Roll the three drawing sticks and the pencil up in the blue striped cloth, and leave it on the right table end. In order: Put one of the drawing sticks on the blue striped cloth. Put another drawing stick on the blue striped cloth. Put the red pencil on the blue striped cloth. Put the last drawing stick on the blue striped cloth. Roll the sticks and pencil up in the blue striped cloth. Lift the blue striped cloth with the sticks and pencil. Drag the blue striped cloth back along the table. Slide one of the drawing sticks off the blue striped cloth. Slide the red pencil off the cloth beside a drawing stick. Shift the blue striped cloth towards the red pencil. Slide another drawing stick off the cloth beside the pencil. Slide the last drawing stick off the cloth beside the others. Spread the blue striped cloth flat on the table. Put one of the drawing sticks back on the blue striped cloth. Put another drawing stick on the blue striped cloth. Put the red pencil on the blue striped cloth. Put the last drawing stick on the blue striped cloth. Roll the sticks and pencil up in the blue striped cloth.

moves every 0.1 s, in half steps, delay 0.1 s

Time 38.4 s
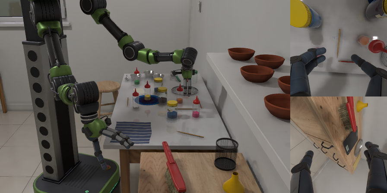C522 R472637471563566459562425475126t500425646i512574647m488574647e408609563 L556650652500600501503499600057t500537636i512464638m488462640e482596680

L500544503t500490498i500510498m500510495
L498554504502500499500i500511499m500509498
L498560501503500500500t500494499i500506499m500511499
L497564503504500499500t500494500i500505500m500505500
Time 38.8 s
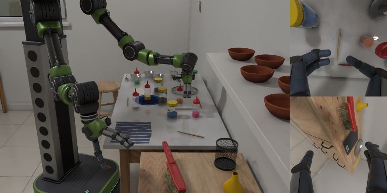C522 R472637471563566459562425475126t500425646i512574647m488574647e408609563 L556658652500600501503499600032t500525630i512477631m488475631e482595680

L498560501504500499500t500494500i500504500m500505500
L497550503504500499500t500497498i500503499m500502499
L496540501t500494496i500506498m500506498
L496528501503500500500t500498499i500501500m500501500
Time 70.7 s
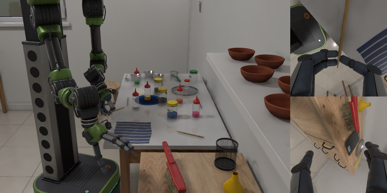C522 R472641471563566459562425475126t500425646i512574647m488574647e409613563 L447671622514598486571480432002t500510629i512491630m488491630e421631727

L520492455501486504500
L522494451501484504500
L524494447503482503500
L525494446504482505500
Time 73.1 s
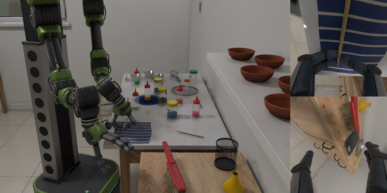C522 R472641471563566459562425475126t500425646i512574647m488574647e409613564 L471671578501600500600499494002t500510629i512491630m488491630e434614663

L506506492500496500500
L505504493
hold
hold
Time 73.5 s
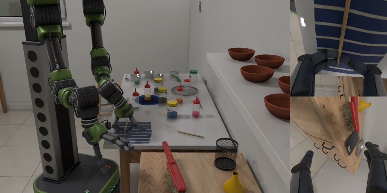C522 R472641471563566459562425475126t500425646i512574647m488574647e409613564 L473673576500600500600500496002t500510629i512491630m488491630e435612661

hold
Lt500497499i500504498m500503499
L498504504
L497508503
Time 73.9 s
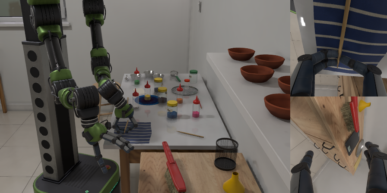C522 R472641471563566459562425475126t500425646i512574647m488574647e409613564 L473673575500600500600500496002t500510629i512491630m488491630e435612660

L500512503
L500510503
L501508502
L498506501
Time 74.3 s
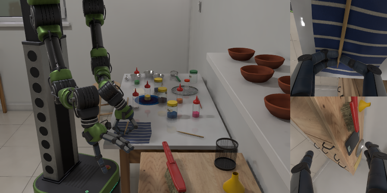C522 R472641471563566459562425475126t500425646i512574647m488574647e409613564 L473675575500600500600500496002t500511630i512492630m488492631e435612660

L498504501
L497504503
L500504503
L500506503
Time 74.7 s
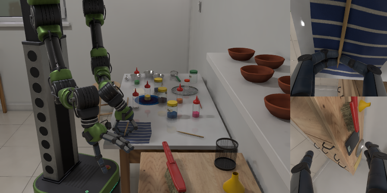C522 R472641471563566459562425475126t500425646i512574647m488574647e409613564 L473676575500600500600500496002t500511630i512492630m488492631e435612660

L500506503
L498506501
L498502501t500496498i500502499
L500498503
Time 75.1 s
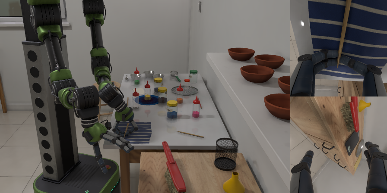C522 R472641471563566459562425475126t500425646i512574647m488574647e409613564 L473677575500600500600500496001t500510629i512492630m488492631e435611660

hold
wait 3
L497498503
Lt500497499m500502499
Lt500500499i500500499m500499499
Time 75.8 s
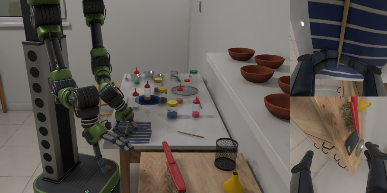C522 R472641471563566459562425475126t500425646i512574647m488574647e409613563 L473677575500600500600500496002t500510629i512491631m488492631e435611660

Lt500503500i500496500m500496500
Lt500505500i500495500m500495500
Lm500495500
Lm500497500
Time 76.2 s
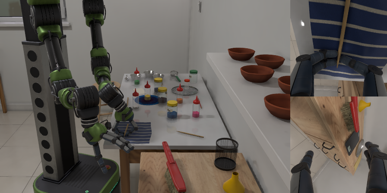C522 R472641471563566459562425475126t500425646i512574647m488574647e409613564 L473677575500600500600500496007t500513629i512488630m488488631e435611660

L500496503t500502500m500499500
L500492503
L500484503
L500476503t500499500
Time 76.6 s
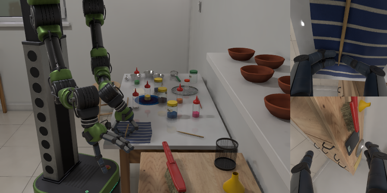C522 R472641471563566459562425475126t500425646i512574647m488574647e409613564 L473677575500600500600500496013t500516629i512486631m488486631e435612660

L500468503t500499500
L498464504
L498468504
L500480503
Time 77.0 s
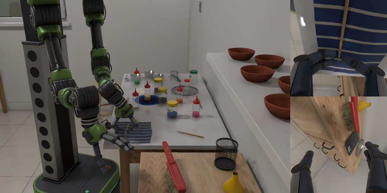C522 R472641471563566459562425475126t500425646i512574647m488574647e409613564 L473672575500600500600500497012t500515629i512486631m488486631e435612660

hold
hold
L498498501
hold
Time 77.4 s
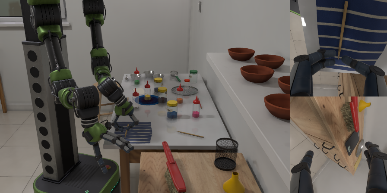C522 R472641471563566459562425475126t500425646i512574647m488574647e409613564 L473670575500600500600500496012t500515629i512486631m488486631e435612660

L498498504
L496498508
L495496517
L492496525
L488494533t500501500
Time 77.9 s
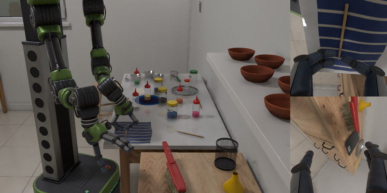C522 R472641471563566459562425475126t500425646i512574647m488574647e409613564 L472669577500600500600500496012t500515629i512486631m488486631e435613661

L486494543500502500500
L482494551i500499500m500499500
L481496559
L478496567t500501500
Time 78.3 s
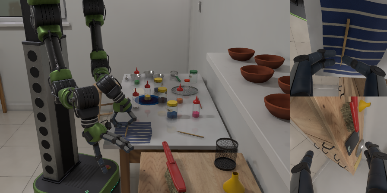C522 R472641471563566459562425475126t500425646i512574647m488574647e409613564 L470669584500600500600500496013t500516629i512486631m488486631e433618668

L475494577i500499500m500499500
L472492585500502500500t500501500i500498500m500499500
L469492592t500501500m500499500
L469492595t500501500m500498500
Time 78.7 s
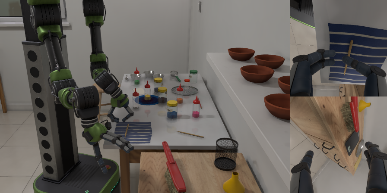C522 R472641471563566459562425475126t500425646i512574647m488574647e409613563 L466668597500600499600500495015t500517629i512484631m488484631e430624680

L472494598m500499500
L475496598
L477498599
L479500597
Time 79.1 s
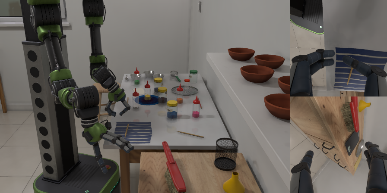C522 R472641471563566459562425475126t500425646i512574647m488574647e409613563 L461667614500600499600500495017t500518629i512483631m488483631e426630696

L482500598
L486500599500498500500
L489500600
L490502601502496499500
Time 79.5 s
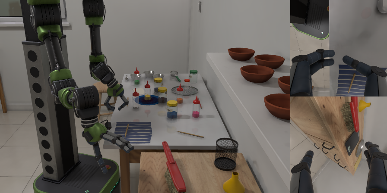C522 R472641471563566459562425475126t500425646i512574647m488574647e409613563 L458667631500600499600500495017t500518629i512483631m488483631e423632712

L490502601
L491502603503496500500
L495502602501496502500
L501502602
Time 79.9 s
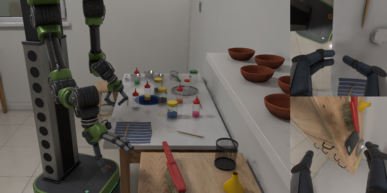C522 R472641471563566459562425475126t500425646i512574647m488574647e409613563 L456667648501600499600499497017t500518629i512483631m488483631e419631729

L505502601500494500500
L510504598
L513506592500494500500
L519508583
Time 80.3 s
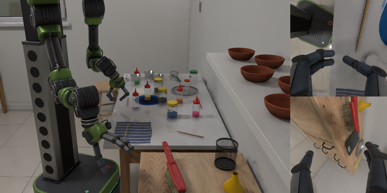C522 R472641471563566459562425475126t500425646i512574647m488574647e409613563 L458668666500600499600500500017t500518629i512483631m488483631e412627745

L525508572502496499500
L532508559
L538510544
L539510535499498498500
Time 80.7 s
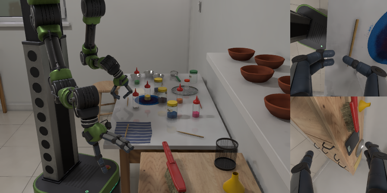C522 R472641471563566459562425475126t500425646i512574647m488574647e409613563 L463669678500600500600500502017t500518629i512483631m488483631e403623751

L536508528
L529506523
L521504516
L514504511
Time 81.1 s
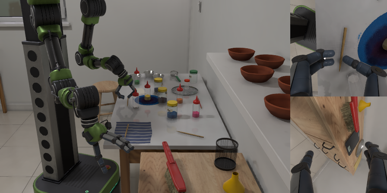C522 R472641471563566459562425475126t500425646i512574647m488574647e409613563 L469671682500600499600500503017t500518629i512483631m488483631e396623748

L508502506
hold
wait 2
L500502503t500499499i500501499m500501499
L500506503t500497499i500503499m500503499
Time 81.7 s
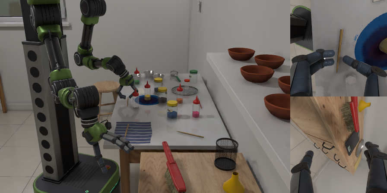C522 R472641471563566459562425475126t500425646i512574647m488574647e409613563 L470671683500600499600500503017t500518629i512483631m488483631e395623747

L500510503t500499500i500501500m500501500
L500512503t500498499i500502499m500502499
L500514503t500500501i500500501m500500501
L498514501
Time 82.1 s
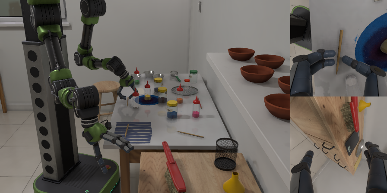C522 R472641471563566459562425475126t500425646i512574647m488574647e409613563 L470673683500600499600500503014t500516629i512485630m488485630e394623747

L498514501
L498514501
L501512502500500500500
L501510502
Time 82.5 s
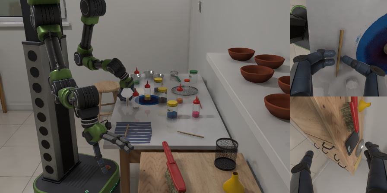C522 R472641471563566459562425475126t500425646i512574647m488574647e409613563 L470675683500600499600500503014t500516630i512485631m488485631e394623747

L500508503
L497508503
L497508503
L498500501
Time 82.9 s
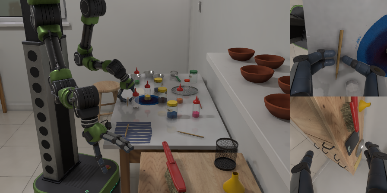C522 R472641471563566459562425475126t500425646i512574647m488574647e409613563 L471677683500600499600500503014t500516629i512485631m488485631e394623747

hold
Lt500501501
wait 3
Lt500500501i500501500m500501500
Lt500495501i500506500m500505500
Lt500495500
Lt500495500i500506500m500505500
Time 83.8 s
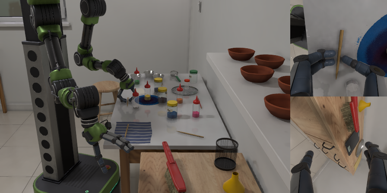C522 R472641471563566459562425475126t500425646i512574647m488574647e409613563 L470677683500600499600500503011t500515630i512486631m488486631e394623747

L497500503t500495500i500506500m500506500
Lt500495500i500506500m500505500
L498502504t500500499i500501499m500503499
L500504503t500499498i500501498m500501498
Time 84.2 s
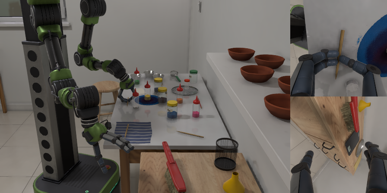C522 R472641471563566459562425475126t500425646i512574647m488574647e409613563 L470677683500600499600500503000t500509630i512492632m488492632e394623747

hold
Lm500500499
L498500501
hold
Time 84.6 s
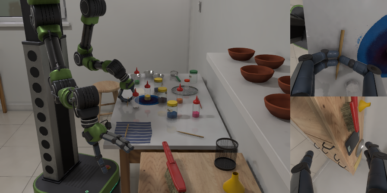C522 R472641471563566459562425475126t500425646i512574647m488574647e409613563 L470677683500600500600500503001t500510629i512492630m488492630e394623747

L498502501
hold
hold
hold
hold
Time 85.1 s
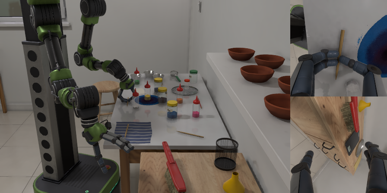C522 R472641471563566459562425475126t500425646i512574647m488574647e409613563 L470677683500600499600500503001t500510629i512492630m488492630e394623747

hold
L500502503
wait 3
L498502501500502500500
L496502501500506500500
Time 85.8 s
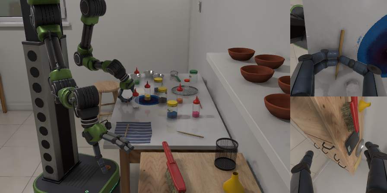C522 R472641471563566459562425475126t500425646i512574647m488574647e409613563 L470677683500600499600500503001t500509629i512492630m488491630e394623747

L494502499500508500500
L493502498500512500500
L491502495500514500500
L488502495500518500500
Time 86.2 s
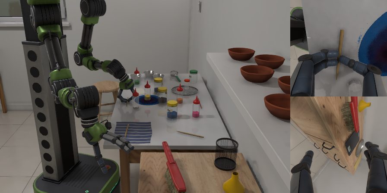C522 R472641471563566459562425475126t500425646i512574647m488574647e409613563 L470677683500600500600499497001t500509629i512492630m488492630e394623747

L488502495500520500500
L486502496500522500500
L486502496500522500500
L486504496500522500500
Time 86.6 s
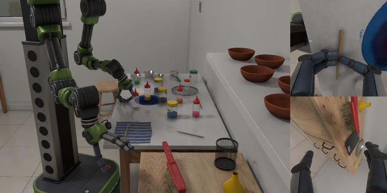C522 R472641471563566459562425475126t500425646i512574647m488574647e409613563 L468677681501600500599499486001t500509628i512492630m488492630e394622749

L486502493500522500500
L486502493498522501500
L486502493498524501500
L486502496500522500500
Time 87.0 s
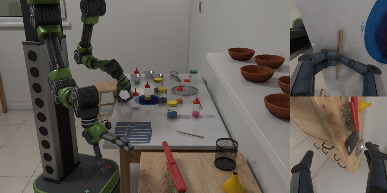C522 R472641471563566459562425475126t500425646i512574647m488574647e409613563 L466677680500600500596500473001t500509628i512492630m488492630e393621751

L485502494500522500500
L485502494500522500500
L485502491500524500500
L485502491500522500500
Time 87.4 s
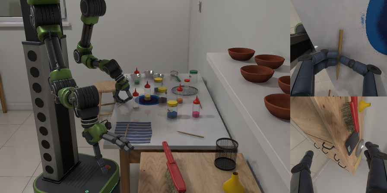C522 R472641471563566459562425475126t500425646i512574647m488574647e409613563 L463677679500600500592500460001t500509628i512492630m488492630e393620753

L484502490498522501500
L485502491498522501500
L484502493498522501500
L484502493500522500500
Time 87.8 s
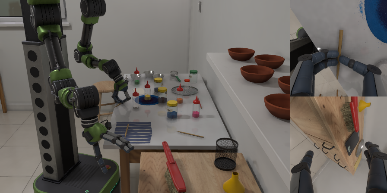C522 R472641471563566459562425475126t500425646i512574647m488574647e409613563 L461677677500600500586500448001t500509628i512492630m488492630e393620754

L482502491500522500500
L482504491500522500500
L484502493500522500500
L486502493498522501500
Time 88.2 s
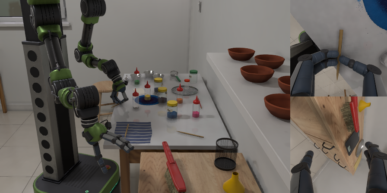C522 R472641471563566459562425475126t500425646i512574647m488574647e409613563 L458677675501600500578500438001t500509628i512492630m488492630e393619755

L486502493498518501500
L489504493498516501500
L490502498500512500500
L493502498500508500500
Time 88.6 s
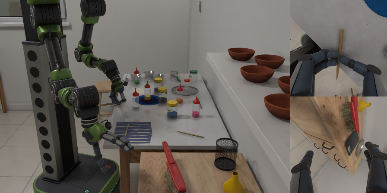C522 R472641471563566459562425475126t500425646i512574647m488574647e409613563 L457677673500600500571500429000t500509628i512492630m488492630e393619756

hold
hold
hold
L498500501
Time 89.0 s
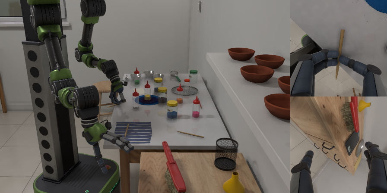C522 R472641471563566459562425475126t500425646i512574647m488574647e409613563 L456677673500600500569500428000t500509628i512492630m488492630e394619756

Lt500498500i500503499m500503499
L498502501
Lt500499500i500501500m500501500
Lm500499500
